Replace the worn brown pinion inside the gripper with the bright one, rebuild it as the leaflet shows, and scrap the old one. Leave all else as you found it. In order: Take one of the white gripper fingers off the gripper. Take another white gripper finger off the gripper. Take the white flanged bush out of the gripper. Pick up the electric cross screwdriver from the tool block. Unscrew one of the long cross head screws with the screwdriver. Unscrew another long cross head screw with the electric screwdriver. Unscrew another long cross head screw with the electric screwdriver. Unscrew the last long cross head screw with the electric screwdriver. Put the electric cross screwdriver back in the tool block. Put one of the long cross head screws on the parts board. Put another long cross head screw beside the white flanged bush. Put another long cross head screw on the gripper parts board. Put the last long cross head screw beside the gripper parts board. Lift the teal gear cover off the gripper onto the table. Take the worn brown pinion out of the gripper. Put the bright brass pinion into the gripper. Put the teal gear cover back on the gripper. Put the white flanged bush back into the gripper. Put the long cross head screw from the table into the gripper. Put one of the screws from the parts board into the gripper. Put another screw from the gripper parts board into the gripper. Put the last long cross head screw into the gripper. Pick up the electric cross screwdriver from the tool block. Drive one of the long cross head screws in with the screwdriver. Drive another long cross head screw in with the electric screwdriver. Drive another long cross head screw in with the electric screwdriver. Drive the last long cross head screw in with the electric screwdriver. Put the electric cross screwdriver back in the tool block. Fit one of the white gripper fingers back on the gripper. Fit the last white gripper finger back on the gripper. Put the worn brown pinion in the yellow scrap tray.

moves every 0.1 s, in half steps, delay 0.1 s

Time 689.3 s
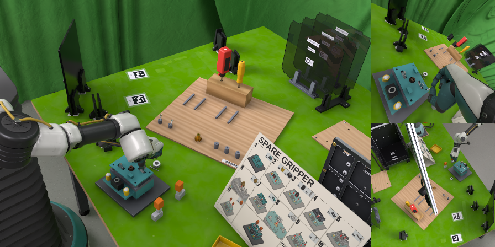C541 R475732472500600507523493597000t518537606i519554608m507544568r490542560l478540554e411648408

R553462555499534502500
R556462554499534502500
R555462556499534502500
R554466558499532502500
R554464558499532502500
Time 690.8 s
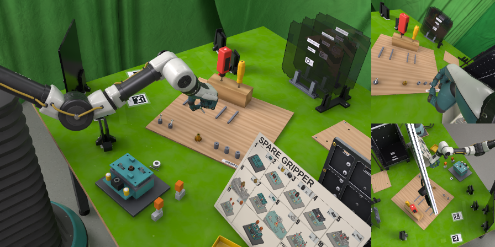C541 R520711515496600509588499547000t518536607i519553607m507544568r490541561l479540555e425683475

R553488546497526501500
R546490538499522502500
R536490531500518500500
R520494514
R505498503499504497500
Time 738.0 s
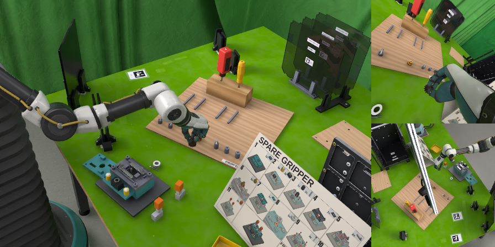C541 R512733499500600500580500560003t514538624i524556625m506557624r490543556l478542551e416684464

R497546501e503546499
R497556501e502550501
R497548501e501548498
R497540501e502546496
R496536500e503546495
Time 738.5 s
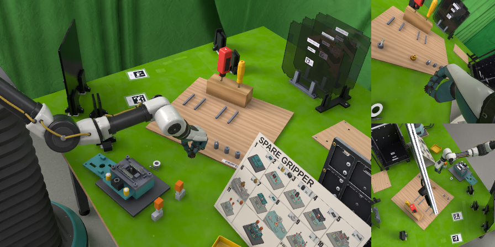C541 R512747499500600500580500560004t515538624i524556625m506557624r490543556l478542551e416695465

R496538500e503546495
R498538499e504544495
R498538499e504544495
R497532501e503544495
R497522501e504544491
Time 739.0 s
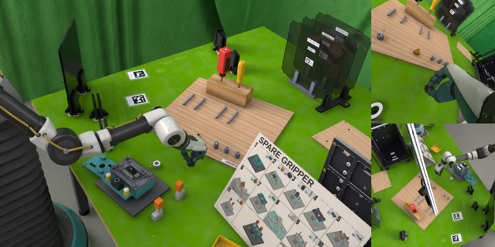C541 R512758499500600500580500560004t515538624i524556625m506557624r490543556l478542551e416708464

Re504526493
hold
hold
hold
hold
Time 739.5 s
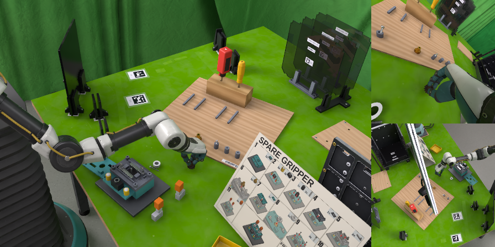C541 R512760499500600500580500560004t515538624i524556625m506557624r490543556l478542551e416713462

hold
R497500501
R497504501
R497508501
R497510501
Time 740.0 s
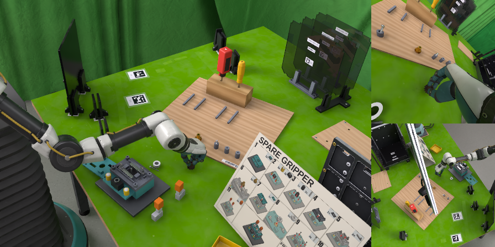C541 R512761499500600500580500560004t515538624i524556625m506557624r490543556l478542551e416713462

R497510501
R497506501
R497504501
R496502500
hold
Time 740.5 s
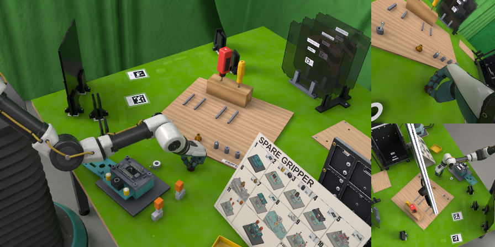C541 R512763499500600500580500560004t515538624i523556625m506557624r490543556l478542551e416714464

R496502500
R497504501
R497496501
hold
hold
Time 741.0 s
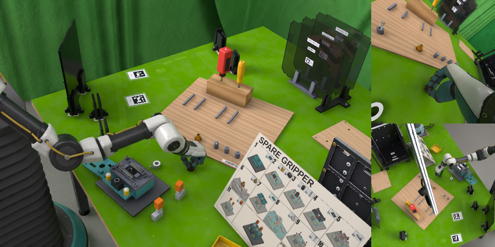C541 R511763499500600500580500560004t515538624i523556625m506557624r490543556l478542551e416714464

hold
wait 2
Rt502513495i498492497m500495498
Rt501505498i499497499m500498499
Rt500499500i500501500m500501500
Rt500497500i500503500m500503500
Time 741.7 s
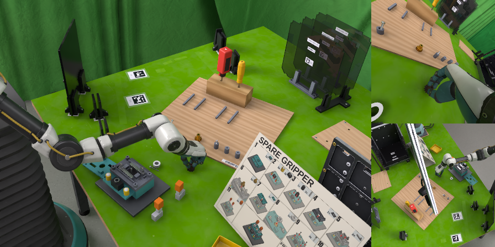C541 R512764499500600500580500560005t515537624i523557625m506557624r490543556l478542551e416714464

Rt500496500i500505500m500505500
Rt501486500i501514500m500515501r500499502l500500502
Rt500488500i500513500r500498506l501498505
Ri500507500m500507500r500498504l500499503
Rr501497504l501498505
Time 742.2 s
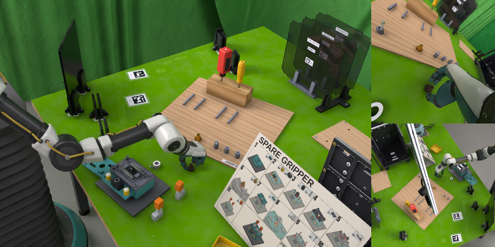C541 R512764499500600500580500560032t515524624i524571625m506572625r490541560l478541554e416714464

Rm500498500r501498504
Rl501499504
Rr500500502
Rr500501502
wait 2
R496476500t501502500m500499500
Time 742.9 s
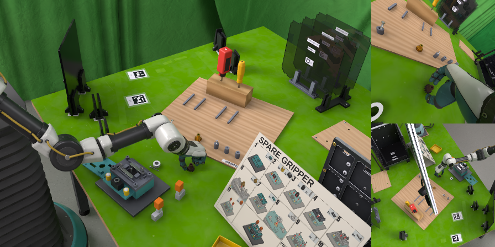C541 R512764499500600500580500560033t515523624i524570625m506570625r491540565l479539559e416714464

R496456503t501508499i500497500m500497499r499500499l500500499
R501444525500506500500t500503500i500499500m500499500r499500500l500500501
R505448554500512500500t500508498i500496499m500496499r500500499l500500499
R509458578500516500500t500498500i500500501m500500501r500500501l500500501
R514474585500516500500t500497501i500500501
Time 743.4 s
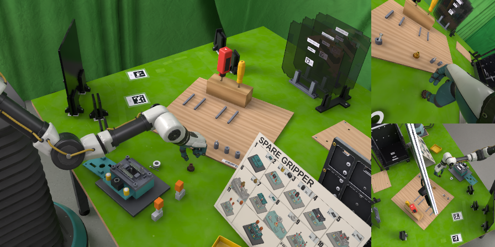C541 R512755504500600500582500557025t515528624i524568625m506568625r490540565l479539559e417713467

R518488589500516500500i500501500
R519500588500516500500
R522508587501516498500
R521512584499512497500
R514516567
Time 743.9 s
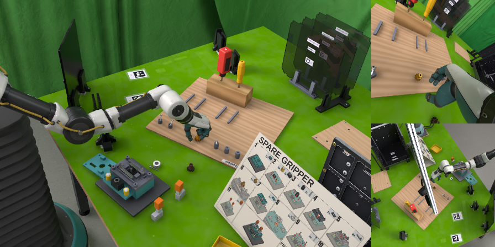C541 R516753524499600500589500546028t515525625i524568625m506568626r490540566l479539560e420707490

R507516546
R501510521
hold
hold
hold
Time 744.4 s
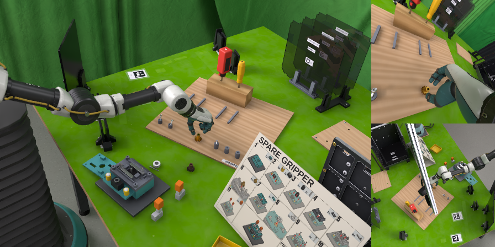C541 R520757537500600500591500542028t515525625i524568625m506568626r490540566l479539560e423700500

R496496498500502500500
hold
hold
R497496501
hold
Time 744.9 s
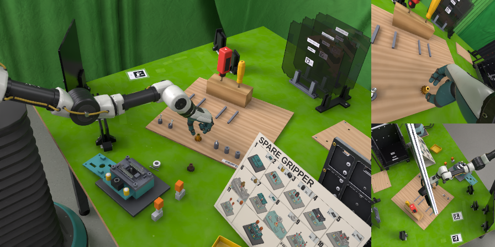C541 R520757537500600500591500541028t515525625i524568625m506568626r490540566l479539560e423700500

hold
R496504500
R495510502
R495514502
R496512500
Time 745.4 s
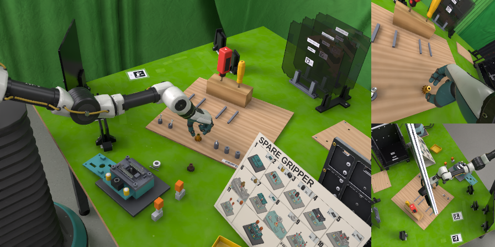C541 R520759537500600500591500541028t515525625i524568625m506568626r490540566l479539560e423699501

hold
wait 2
R496496500
hold
R497498501
R497500501
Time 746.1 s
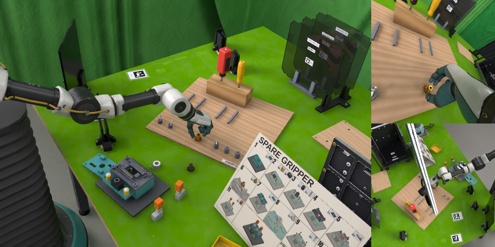C541 R519760537500600500591500541028t515525625i524568625m506568626r490540566l479539560e423699501

R497502501
R496502500
R496500500
hold
hold
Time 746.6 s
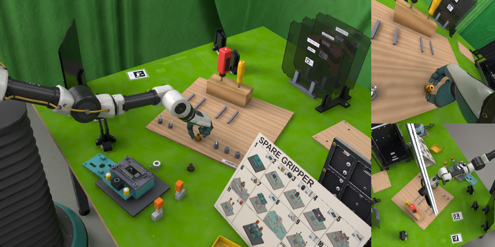C541 R519762537500600500591500541028t515525625i524568625m506568626r490540566l479539560e423698502

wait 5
R495494497t500506500i500496501m500494500
R495492497
Rt500506500i500495500m500494500
Rt500505500i500493500m500494500
Rt500505500i500493500m500494500
